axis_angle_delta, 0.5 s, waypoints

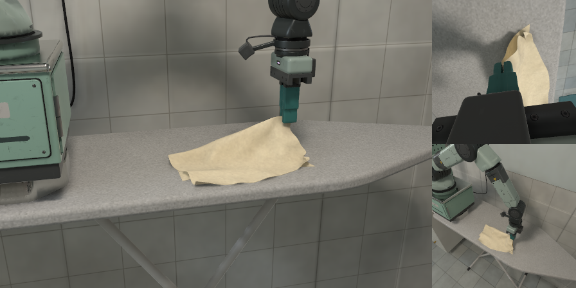R 525 -10 970, 0 -2 -100, 1 -100 2, 2. Camera 182 -850 1248, 21 91 -35, 97 -23 -1

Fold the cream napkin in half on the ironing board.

position: 0.8 4.9 -4.6; rotation: -1.00 -0.03 0.01 6.9; gripper: 0.0
